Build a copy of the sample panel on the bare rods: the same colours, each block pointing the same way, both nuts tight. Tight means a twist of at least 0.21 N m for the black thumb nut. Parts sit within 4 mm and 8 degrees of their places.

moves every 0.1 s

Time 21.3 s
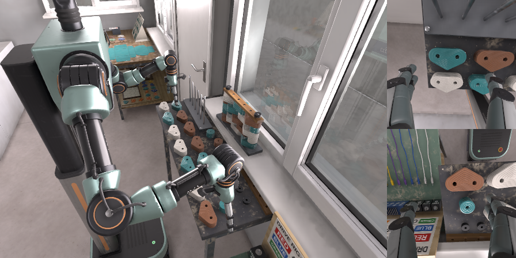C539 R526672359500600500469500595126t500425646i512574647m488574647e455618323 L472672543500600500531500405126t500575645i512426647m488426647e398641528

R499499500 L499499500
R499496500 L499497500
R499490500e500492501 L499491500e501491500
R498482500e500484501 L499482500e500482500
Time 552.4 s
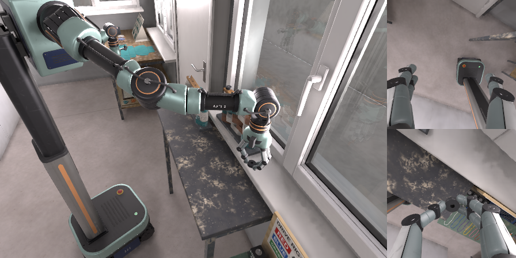C539 R551641385500600500583500444019t500481645i512517646m488518647e472576390 L383651593500600500566500425126t500575645i512426647m488426647e320619551

R488493528501481499500
R488495529501481499500
R488495530500480499500
R489495529500480500500
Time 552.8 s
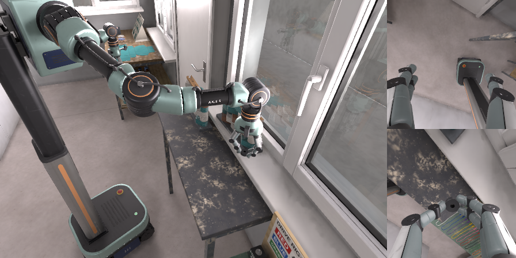C539 R547640397502600500595498470019t500482645i512517646m488518647e467577384 L383651593500600500566500425126t500575645i512426647m488426647e320619551

R490495528500481500500
R489496529501481499500
R489497530501480499500
R489496530500480499500
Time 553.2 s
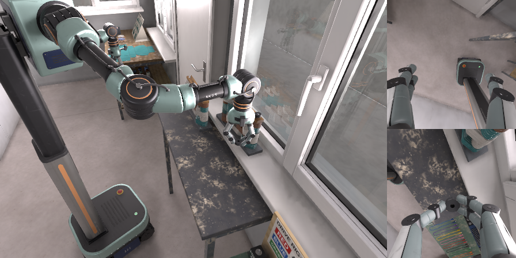C539 R543639409503600501600497498019t500482645i512517646m488518647e466579383 L383651593500600500566500425126t500575645i512426647m488426647e320619551

R490496529500481499500
R489497530500480499500
R489498529500481499500
R490498529500481499500
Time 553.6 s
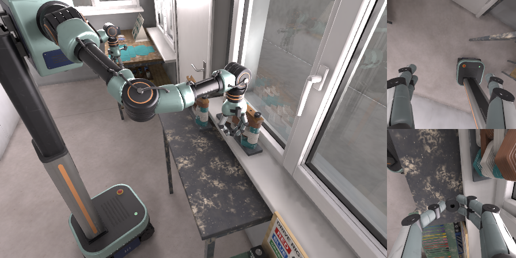C539 R539638422504600501596496526019t500482645i512517646m488518647e465583386 L383651593500600500566500425126t500575645i512426647m488426647e320619551

R490498529500480499500
R491497530500480499500
R490498529499481499500
R490498530499481499500
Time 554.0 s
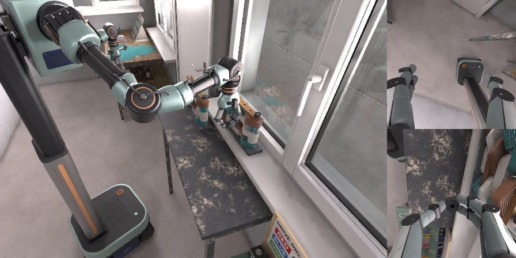C539 R536638434505600502585495553019t500482645i512517646m488518647e465589392 L383651593500600500566500425126t500575645i512426647m488426647e320619551

R490498530499481498500
R490498530499480498500
R490499529499480499500
R490499530499480499500
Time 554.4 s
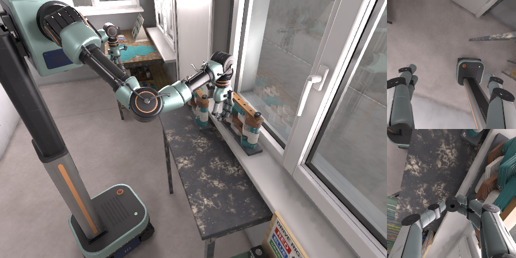C539 R532637447506600502566494575019t500482645i512517646m488518647e464596401 L383651593500600500566500425126t500575645i512426647m488426647e320619551

R490499530499480499500
R491498529499481499500
R490498530499481499500
R490498529499481499500
